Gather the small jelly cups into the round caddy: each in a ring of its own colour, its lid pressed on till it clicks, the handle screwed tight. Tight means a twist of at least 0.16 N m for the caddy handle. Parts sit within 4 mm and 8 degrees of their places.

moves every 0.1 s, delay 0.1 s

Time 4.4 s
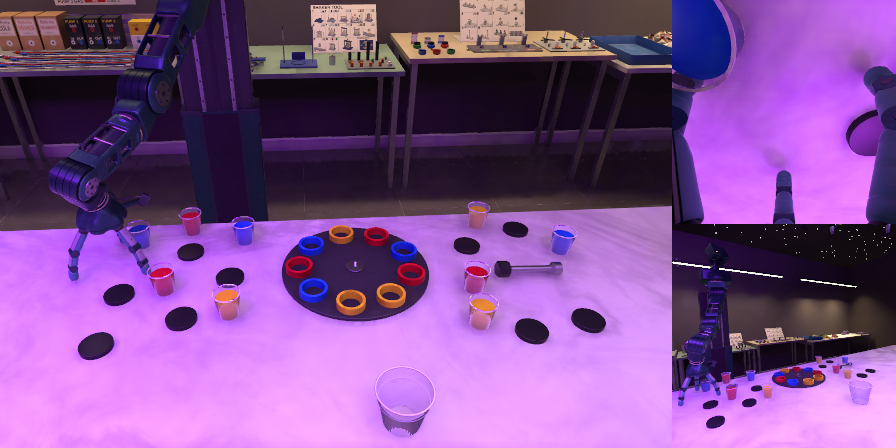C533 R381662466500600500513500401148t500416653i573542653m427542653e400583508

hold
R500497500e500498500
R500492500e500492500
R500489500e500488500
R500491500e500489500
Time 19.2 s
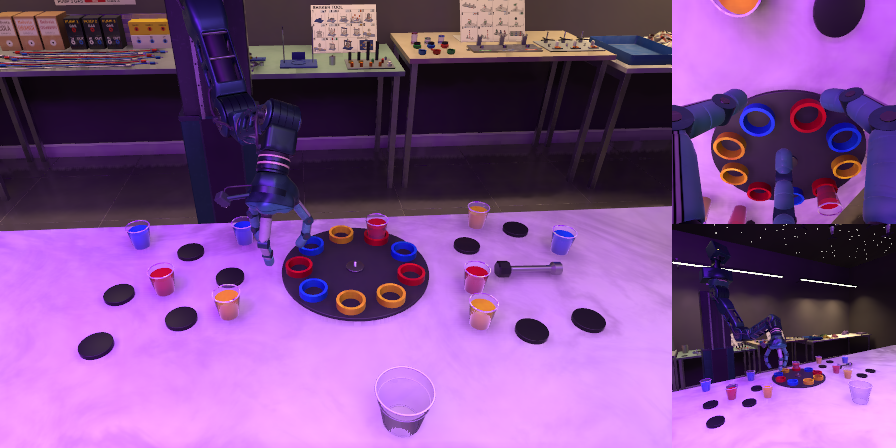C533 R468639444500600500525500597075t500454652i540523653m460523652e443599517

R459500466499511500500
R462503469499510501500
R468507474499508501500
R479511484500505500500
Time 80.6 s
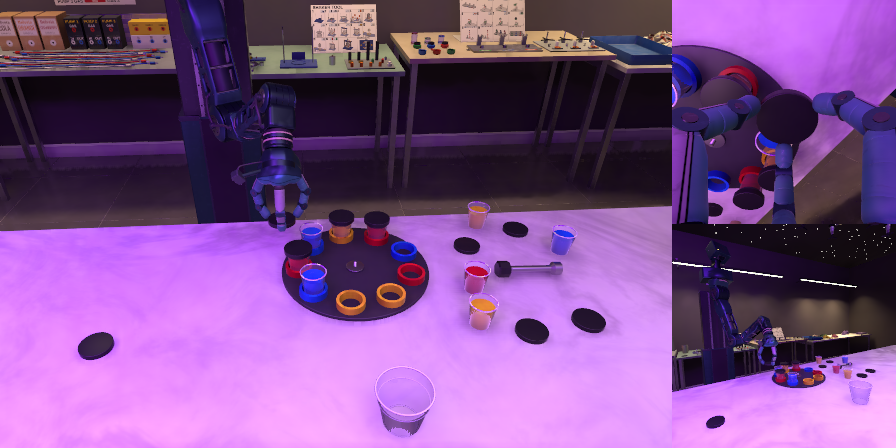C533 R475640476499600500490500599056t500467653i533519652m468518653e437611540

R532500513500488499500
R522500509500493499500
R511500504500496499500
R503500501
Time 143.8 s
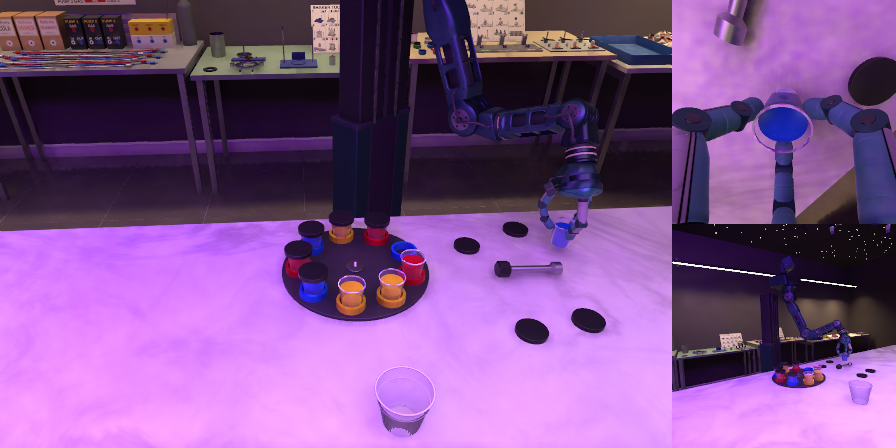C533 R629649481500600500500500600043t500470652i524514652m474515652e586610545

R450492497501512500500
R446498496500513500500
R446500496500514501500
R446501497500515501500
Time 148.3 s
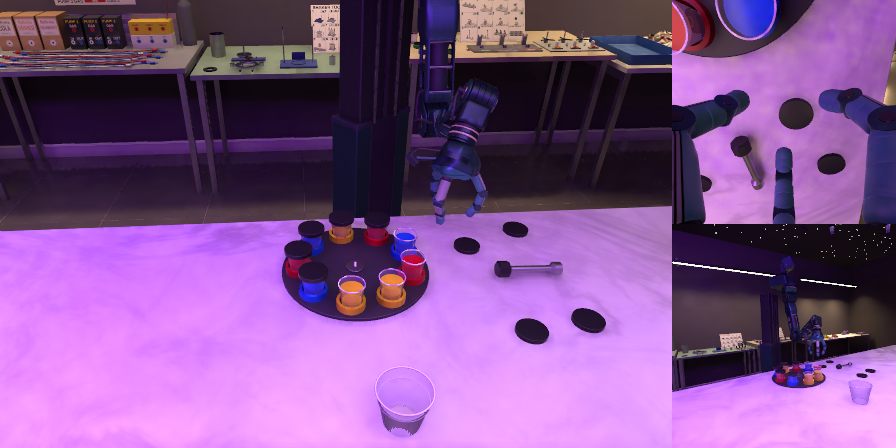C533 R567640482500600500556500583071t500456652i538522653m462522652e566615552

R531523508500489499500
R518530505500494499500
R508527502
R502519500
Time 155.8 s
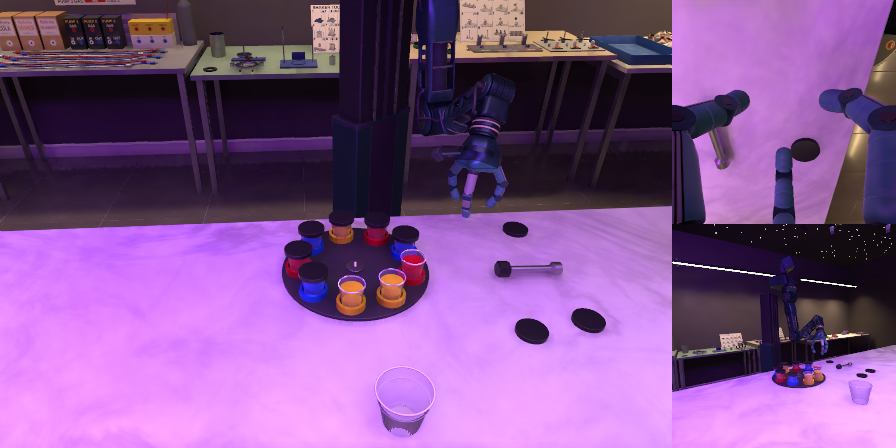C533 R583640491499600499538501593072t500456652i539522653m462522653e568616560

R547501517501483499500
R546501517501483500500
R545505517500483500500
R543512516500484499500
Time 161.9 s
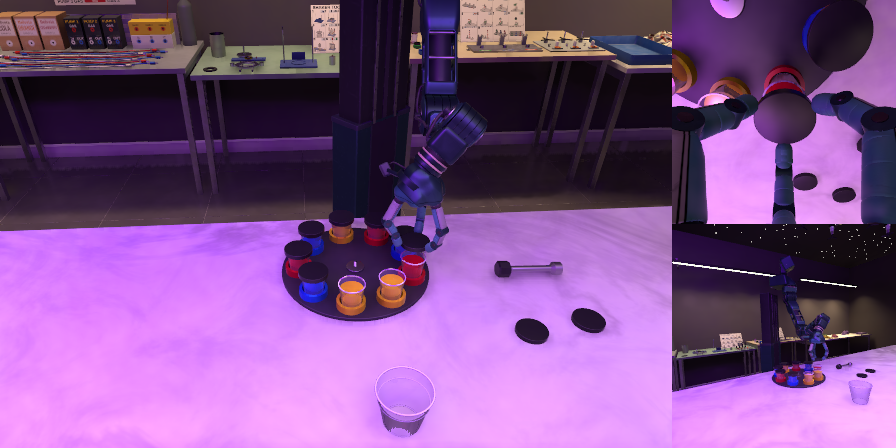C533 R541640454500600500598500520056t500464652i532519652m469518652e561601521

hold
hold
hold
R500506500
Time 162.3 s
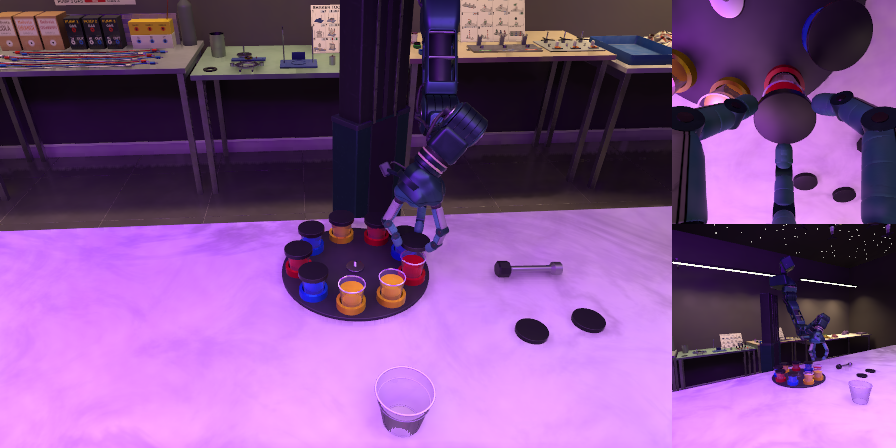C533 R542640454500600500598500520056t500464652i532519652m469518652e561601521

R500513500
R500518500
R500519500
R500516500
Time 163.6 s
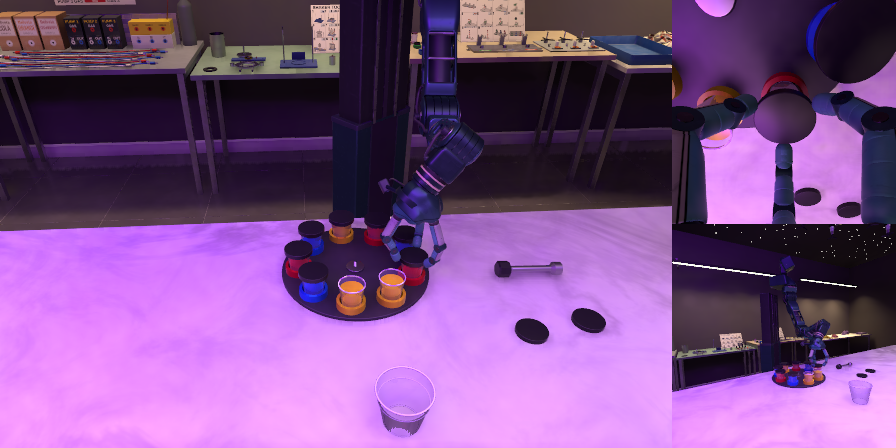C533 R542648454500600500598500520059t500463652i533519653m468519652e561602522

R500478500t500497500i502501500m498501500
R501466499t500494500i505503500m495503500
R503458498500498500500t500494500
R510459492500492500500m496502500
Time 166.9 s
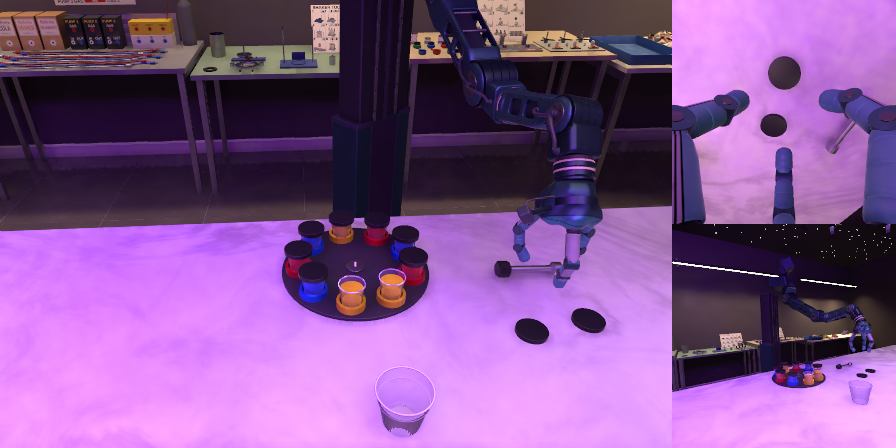C533 R593628416500600500509500600072t500456652i538522652m462522652e580575497

R500528500e500523501
R500525500e500522501
R500521500e500521500
R500520500e500521500
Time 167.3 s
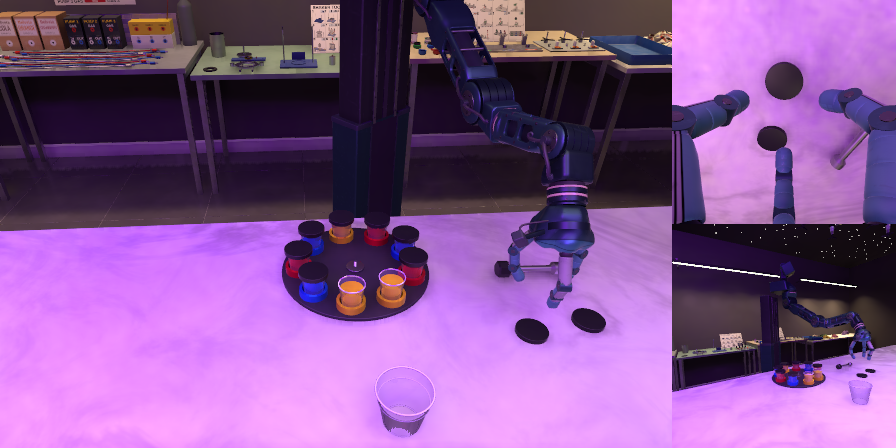C533 R593640416500600500509500600072t500456652i538522652m462522652e580587498

R500521500e500521500
R500521500e500521500
R500520500e500521500
R500520500e500521500
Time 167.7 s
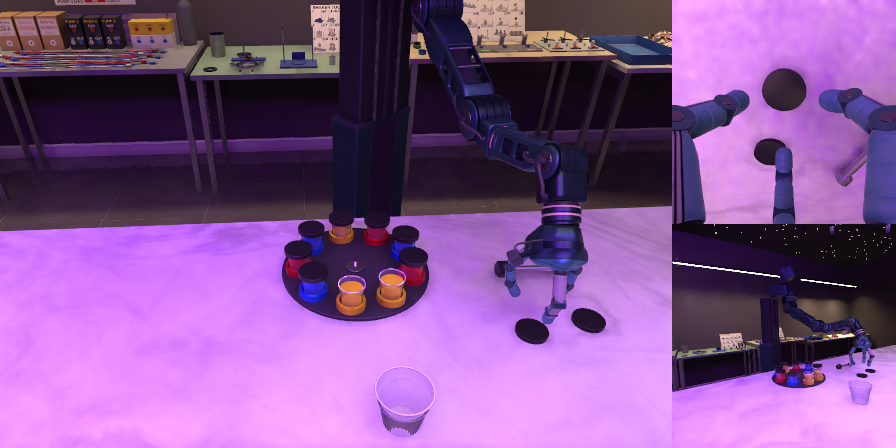C533 R593649416500600500509500600072t500456652i538522652m462522652e580596498

R500516500e500521500
R500509500e500516500
hold
hold
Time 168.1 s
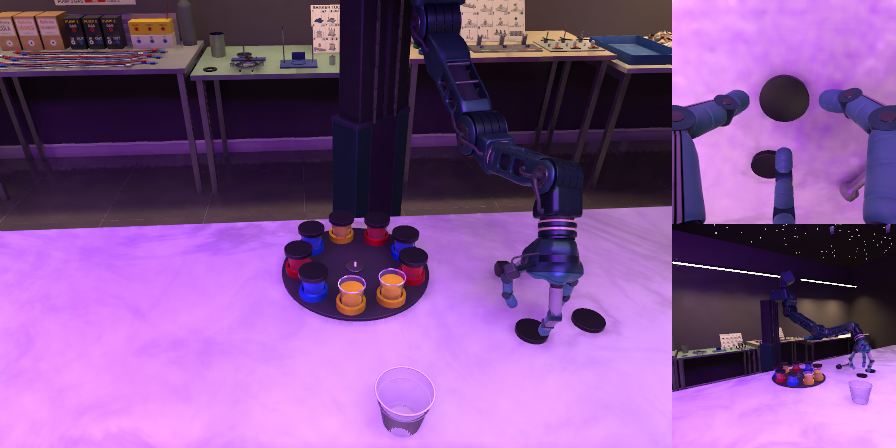C533 R593654416500600500509500600072t500456652i538522652m462522652e580602498

hold
hold
R500509500
R500516500t500501500i499499500m501500500
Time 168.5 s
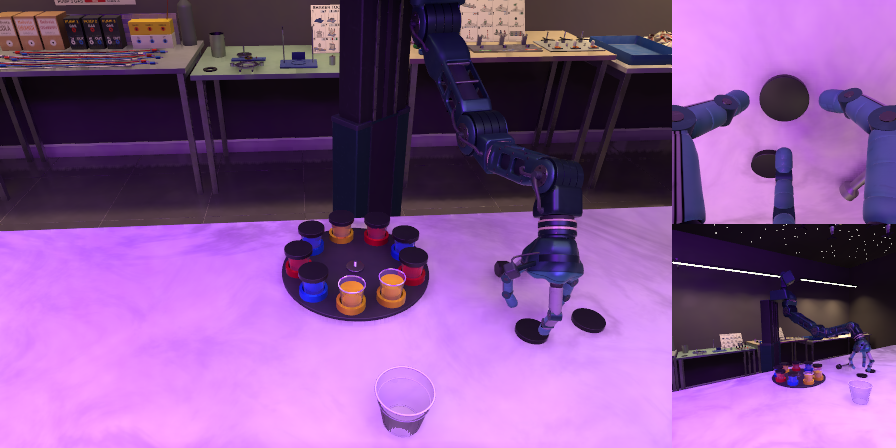C533 R593654416500600500509500600072t500456652i538522652m462522652e580602497

R500520500
R500521500
R500517501
R500511500
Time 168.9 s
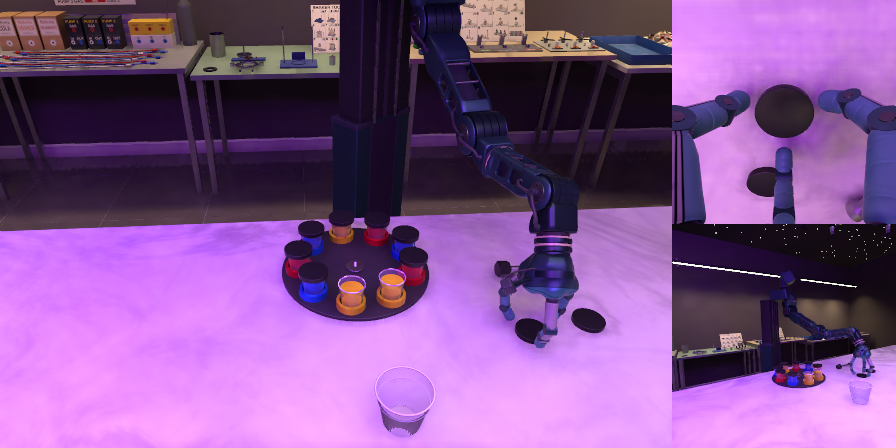C533 R593663416500600500509500600070t500457652i538522653m462522652e580602498

R500506500
hold
hold
Rt500505500i496498500m504498500
R500502500
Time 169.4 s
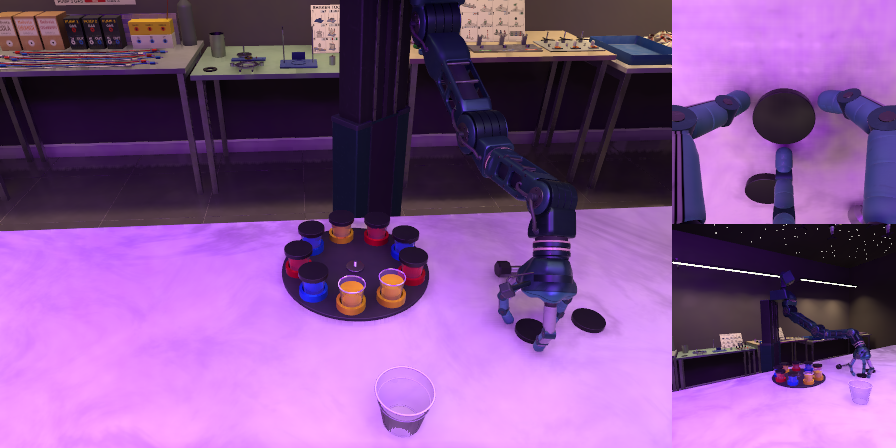C533 R593664416500600500509500600070t500457652i537522652m462522652e580602497

Rt500505500m504498500
Rt500505500i496498500m504498500
Rt500505500i496498500m504498500
Rt500505500i496498500m504498500
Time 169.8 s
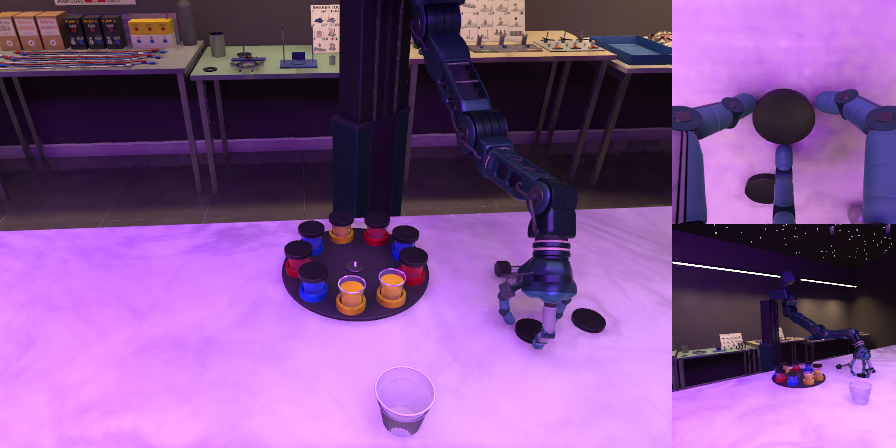C533 R593664416500600500509500600061t500464652i535520652m466519652e580602497

Rt500505500i496498500m504498500
Rt500499500i496498500m501500500
Rt500502499m504498499
Rt500503499i496498499
R500498500
R500490500
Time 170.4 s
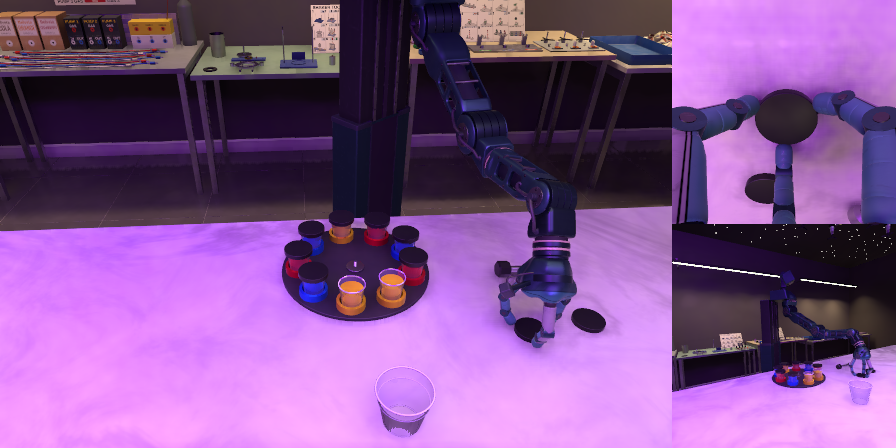C533 R593664416500600500509500600057t500466652i533519652m468519652e580602497

R500478500
R500467500
R495460501500501501500
R486456503500504501500
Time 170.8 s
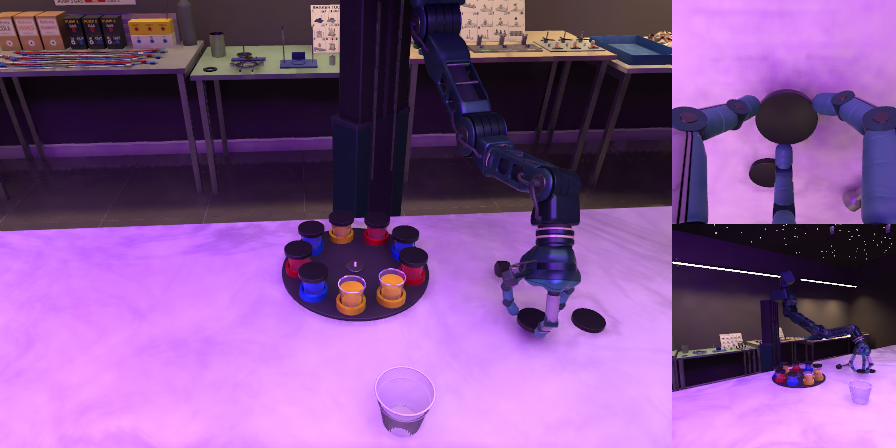C533 R593656416500600500509500600056t500466652i533519652m468519652e580603498

R473464506500508500500
R460479508501512500500
R451491510501514500500
R449497510501515500500
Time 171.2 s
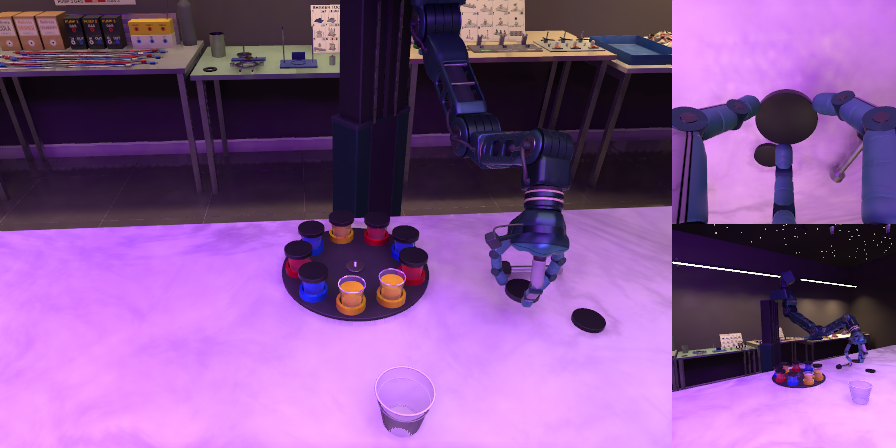C533 R579640418500600499523501597056t500466652i533519652m468519652e573605498

R449500510501516500500
R449501510500516500500
R449500510500516500500
R449500511501516500500
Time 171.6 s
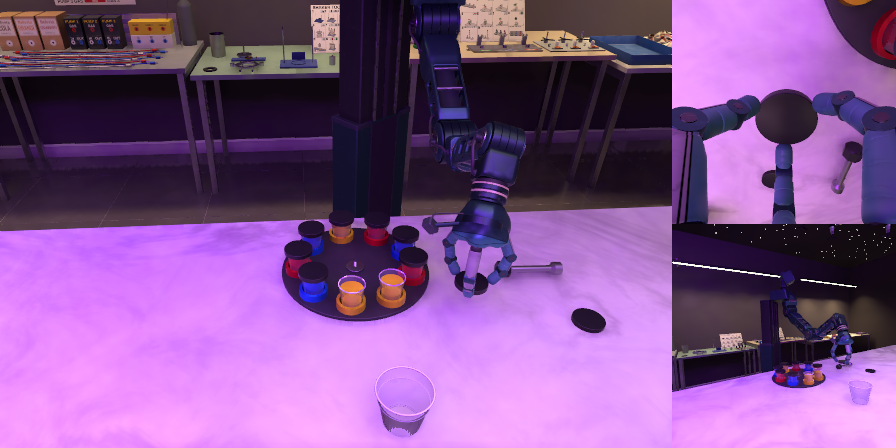C533 R560640422500600499542501591056t500466652i533519652m468519652e565608499

R449500511501516500500
R449500510500517501500
R449500510500517501500
R449500510500516500500
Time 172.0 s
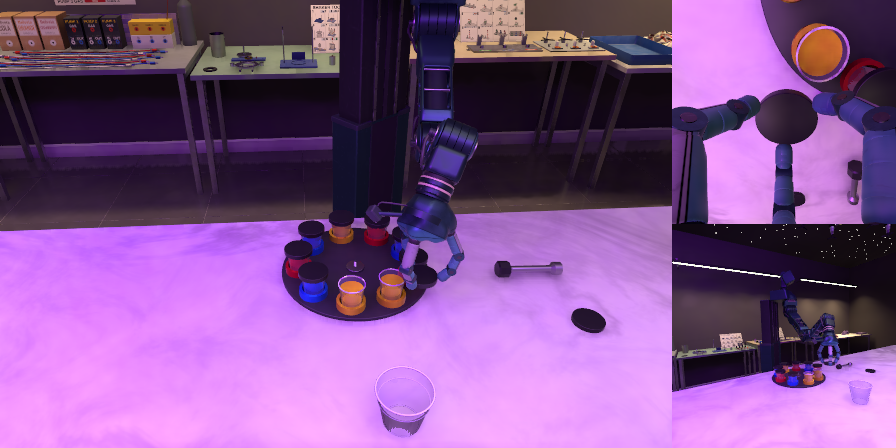C533 R535640427500600500566500575056t500466652i533519652m468519652e553609501

R451499509500515500500
R456499509500514501500
R464500507500511501500
R474500505500508500500
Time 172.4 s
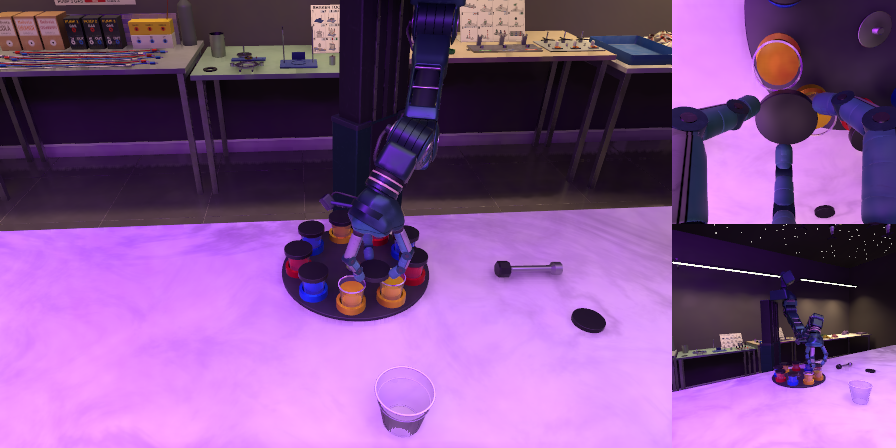C533 R517640431500600500579500561056t500466652i533519652m468519652e546607501

R485499503500505500500
R494500502
hold
R501500500500500501500
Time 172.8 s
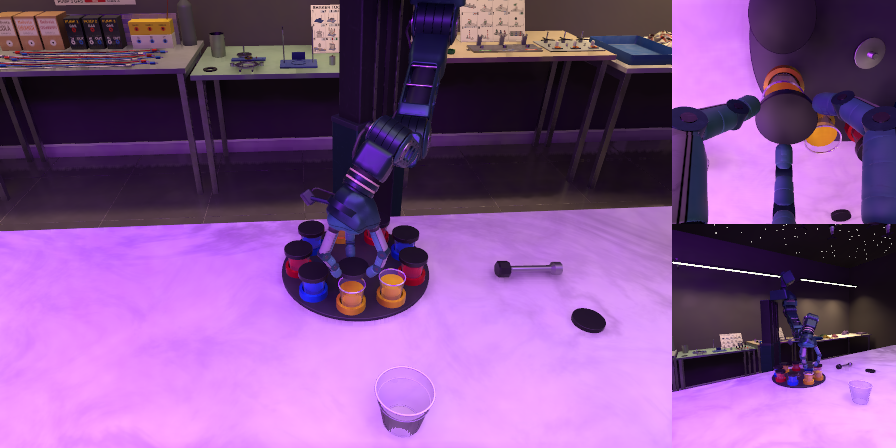C533 R509640432500600500584500554056t500466652i533519652m468519652e542606501

hold
R500500500
R500504500
R499510499
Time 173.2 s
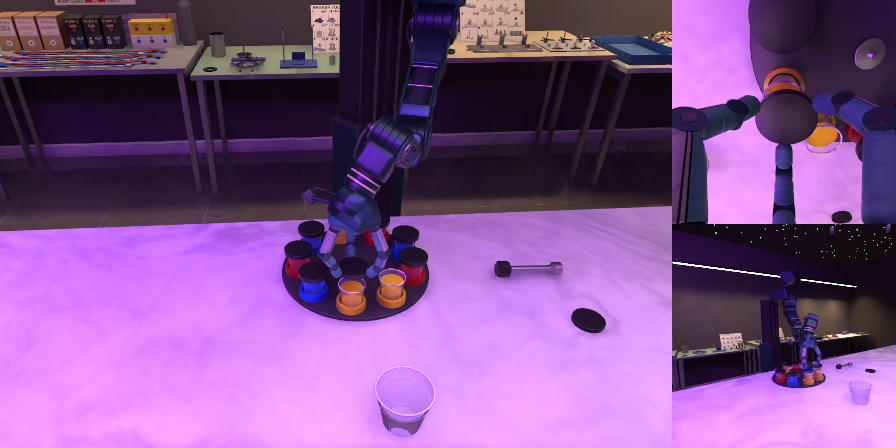C533 R509640432500600500584501554056t500466652i533519652m468519652e542606501

R500515498
R500518498
R500516499
R500512500
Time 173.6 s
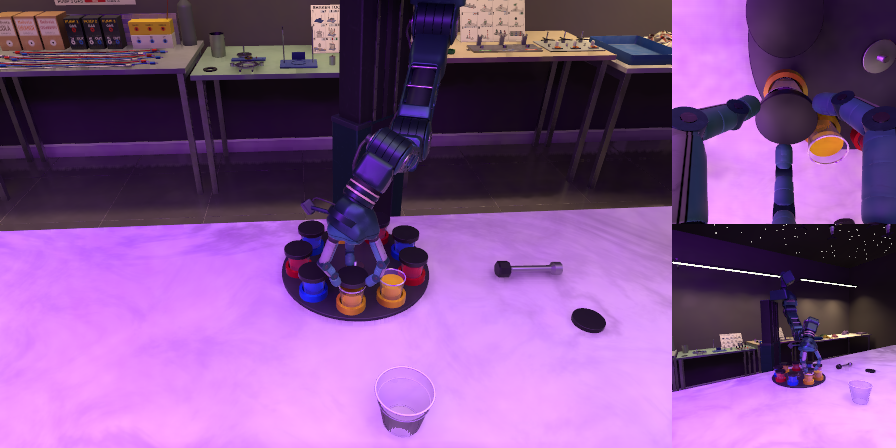C533 R509647432500600500584500554056t500466652i533519652m468519652e542608502

R500507500
hold
R500501500
hold
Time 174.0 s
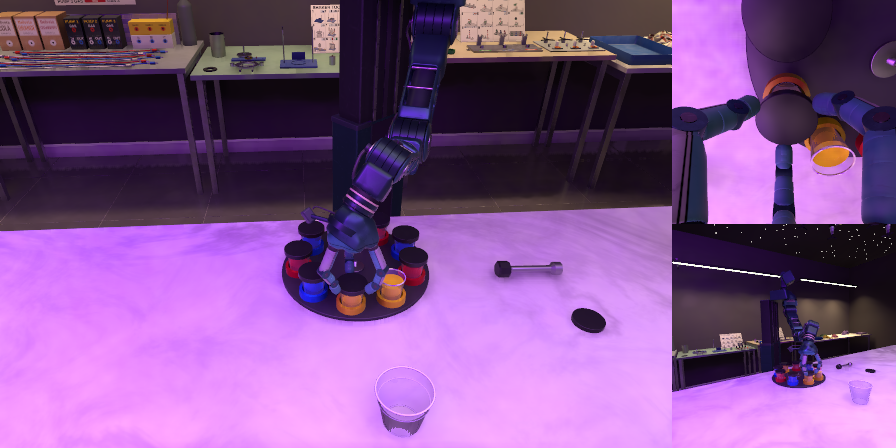C533 R509649432500600500584501554056t500466652i533519652m468519652e543608502

hold
R500500500t500501500i498499500m502499500
R500499500t500499500i499500500m501500500
R500499500i501501500m499500500
R500497500t500498500i502501500m498501500
R502489500t500498500i502501500m498501500
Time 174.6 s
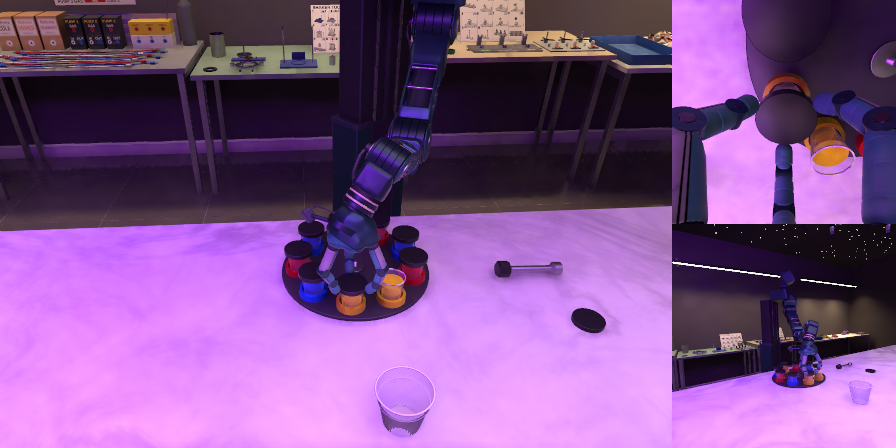C533 R509649432500600500584500554059t500465653i534520652m467519653e542608502

R506481500500499500500t500497500i503502500m497502500
R519479499500494500500t500492500i505503500m495503500
R533482497500490500500i504502500m496502500
R544490496500487500500i501501500
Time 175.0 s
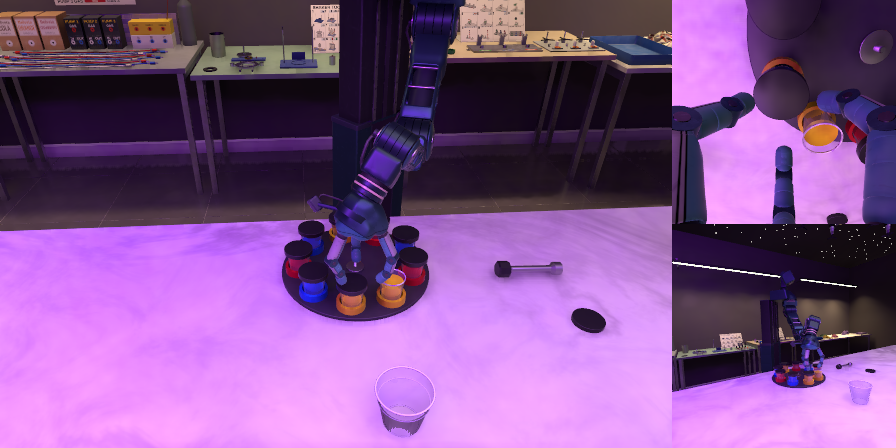C533 R514642431500600499581501559068t500459653i538522652m463521653e544608502

R551496496501485500500t500498500
R553500496501484500500
R552500496500484500500
R551500496500484499500
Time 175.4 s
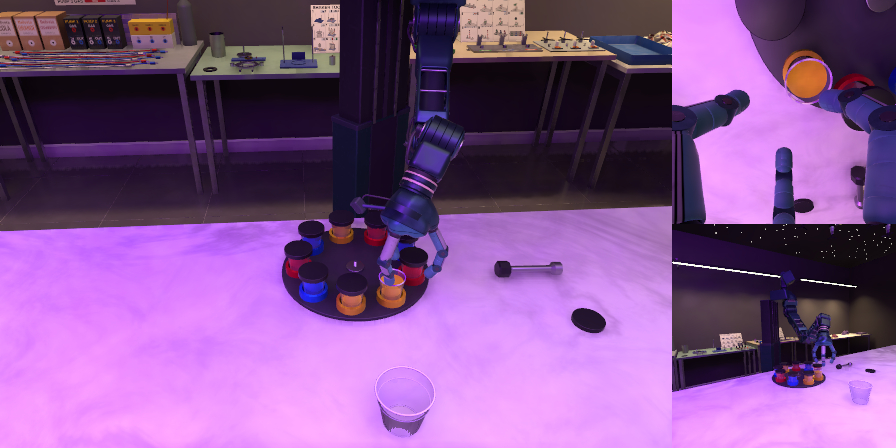C533 R536640429499600500566501575072t500456653i538522652m462522653e554611502

R552500496500484499500
R552500496500485500500
R552500496500484500500
R552500496500484499500
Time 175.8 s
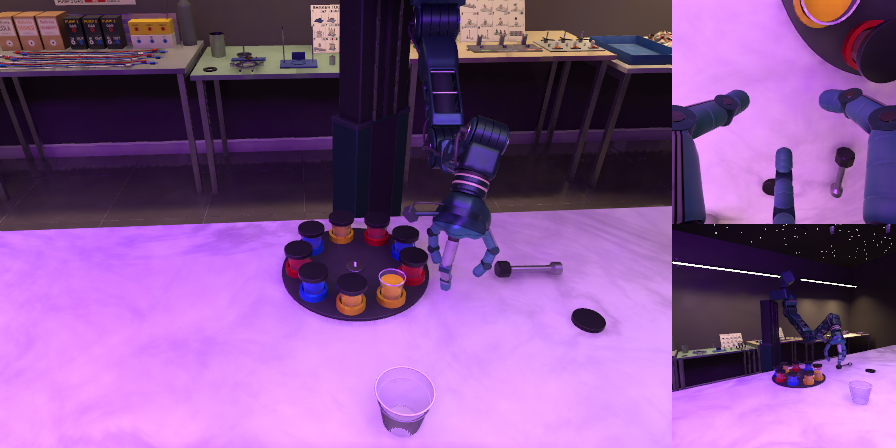C533 R561640427499600500543501590072t500456653i538522652m462522653e566612502

R552500496500484499500
R552500496500485500500
R552500496500485500500
R552500496500484500500
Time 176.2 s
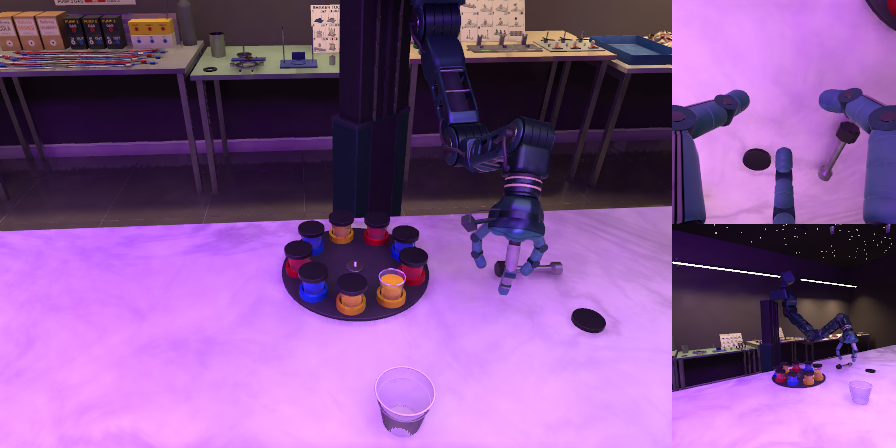C533 R581640426499600500524500597072t500456653i538522652m462522653e574611502

R552500496500485499500
R552499496500485499500
R551500496500485499500
R551504496500486500500
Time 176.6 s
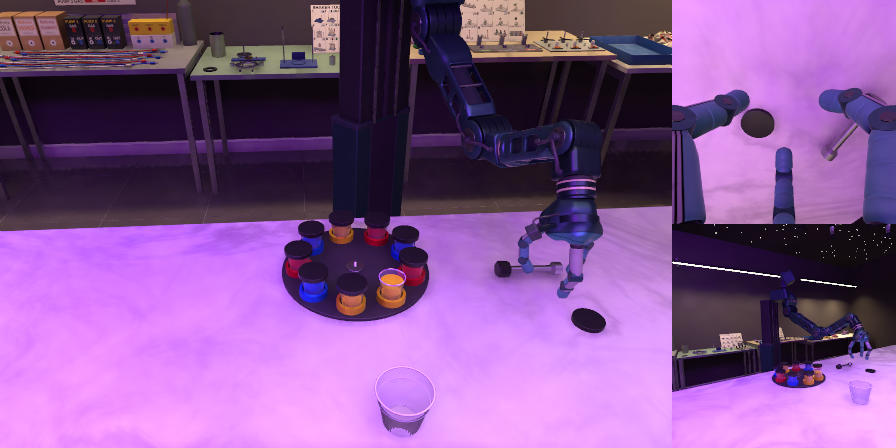C533 R604640424500600500501500600072t500456653i538522652m462522653e584606501

R548510496499487500500
R536521498499490499500
R522530499500494499500
R509529499
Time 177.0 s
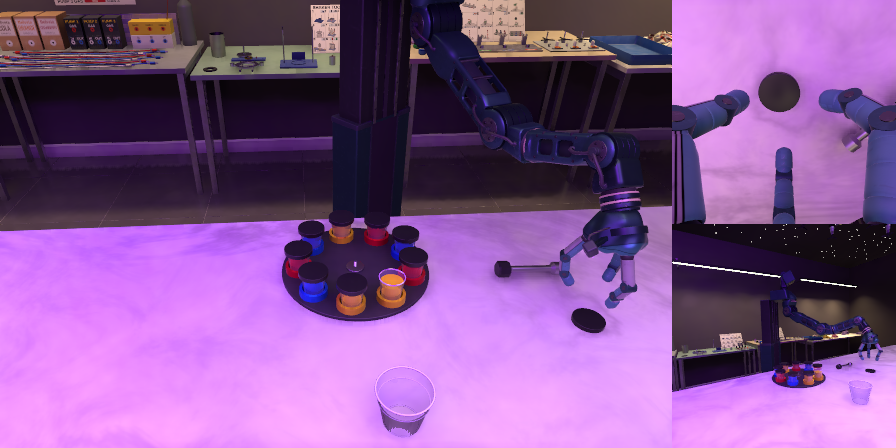C533 R621647423499600500484499599072t500456653i538522652m462522653e593599500

R502521499
R499512499
R499504500
R500500500499500500500
